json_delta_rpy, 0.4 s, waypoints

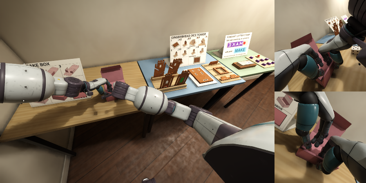R 652 -42 37, 12 -1 -99, 99 -8 12, 3, tips 22 36 153, 30 58 153, 6 61 155. L 661 26 86, 0 -32 -95, -76 62 -21, 10, tips 22 -43 153, 30 -73 155, 6 -73 154. Base. Camera 150 -24 642, 62 -20 -76, -31 -95 0

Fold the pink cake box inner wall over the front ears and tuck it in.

{"right": {"position": {"x": 0.3, "y": -0.1, "z": -1.2}, "grip": 0.00, "thumb": {"thumb_x": 1.1, "thumb_y": 5.7, "thumb_z": -1.2}, "index": {"index_x": -0.5, "index_y": -4.1, "index_z": -1.8}, "middle": {"middle_x": -0.7, "middle_y": -2.3, "middle_z": -1.6}}, "left": {"position": {"x": 1.3, "y": 1.2, "z": 1.0}, "rotation": {"roll": 0.0, "pitch": 0.1, "yaw": 0.0}, "thumb": {"thumb_x": -0.2, "thumb_y": -0.2, "thumb_z": 0.0}, "middle": {"middle_x": 0.0, "middle_y": -0.2, "middle_z": 0.1}}, "base": {"forward": -0.1, "left": -0.3, "turn_left": 0.0}}
